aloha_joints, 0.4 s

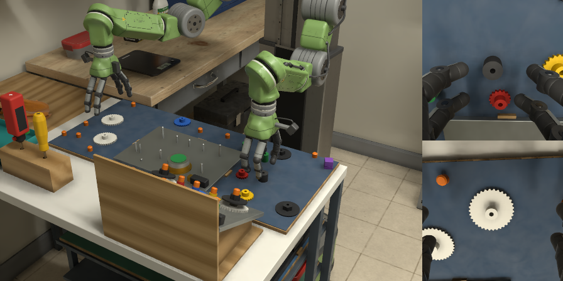R joints 12 1 44 64 127 139 -71, 520 -288 79, 0 0 -100, -99 -11 0, 126, tips 18 -74 147, 18 73 147, -18 73 147, -18 -74 147. L joints 8 19 -5 100 117 152 -65, 504 259 59, 0 0 -100, 99 11 0, 59, tips 18 42 147, 18 -33 147, -18 -33 147, -18 33 147. Torso joints 805. Base. Camera 1470 883 793, -67 -54 -50, -63 78 -1
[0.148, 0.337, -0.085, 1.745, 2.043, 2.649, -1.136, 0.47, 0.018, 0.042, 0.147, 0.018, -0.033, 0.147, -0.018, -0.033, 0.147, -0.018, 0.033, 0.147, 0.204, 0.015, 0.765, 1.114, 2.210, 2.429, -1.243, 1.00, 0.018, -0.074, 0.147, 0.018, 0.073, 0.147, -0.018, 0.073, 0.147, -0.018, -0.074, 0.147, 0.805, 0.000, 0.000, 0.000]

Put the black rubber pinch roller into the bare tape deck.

[0.148, 0.337, -0.084, 1.745, 2.043, 2.649, -1.136, 0.33, 0.018, 0.032, 0.145, 0.018, -0.020, 0.145, -0.018, -0.021, 0.145, -0.018, 0.021, 0.144, 0.204, 0.015, 0.765, 1.114, 2.210, 2.429, -1.243, 1.00, 0.018, -0.075, 0.147, 0.018, 0.074, 0.147, -0.018, 0.074, 0.147, -0.018, -0.074, 0.147, 0.805, 0.000, 0.000, 0.000]
